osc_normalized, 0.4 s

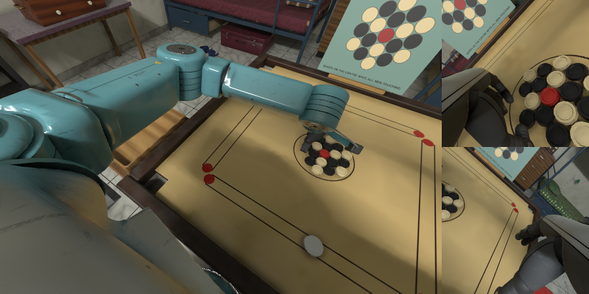R 527 -212 870, 0 0 -100, 100 0 0, 96, tips 15 -12 123, 21 106 124, 4 106 125. L 636 75 723, 0 0 -100, -100 -9 0, 25, tips 16 -19 106, 17 -75 107, 6 -44 74. Camera 222 49 1143, 44 40 -81, 67 -74 0

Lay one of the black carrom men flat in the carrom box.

[0.000, 0.000, 0.000, 0.000, 0.000, 0.000, -1.00, 0.000, 0.000, 0.000, 0.000, 0.000, 0.000, 0.000, 0.000, 0.000, 0.001, -0.003, -0.125, 0.000, 0.000, 0.000, 0.48, 0.000, 0.000, 0.000, 0.000, 0.000, 0.000, 0.000, 0.000, 0.000]
